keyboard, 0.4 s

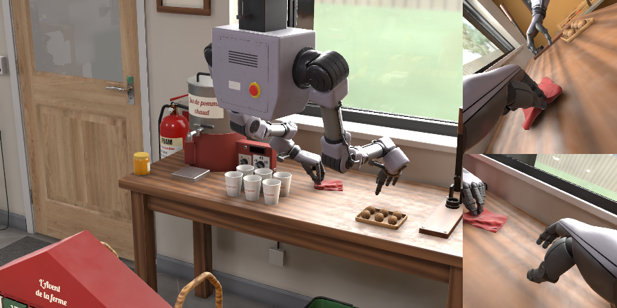R 559 984 2516, -21 94 28, 31 -20 93, 58, tips 15 10 125, 24 83 125, 5 83 125, -14 83 121, -36 84 109. L 345 1026 2693, 34 94 -5, -87 34 37, 0, tips 15 -41 126, 21 -54 127, 5 -52 127, -12 -43 55, -28 -40 51. Base. Camera 1850, 0 32 95, 100 1 0

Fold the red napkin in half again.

R> x1 L> a1 f1 thumb -2 8 5 index 1 -6 3 middle 0 -5 2
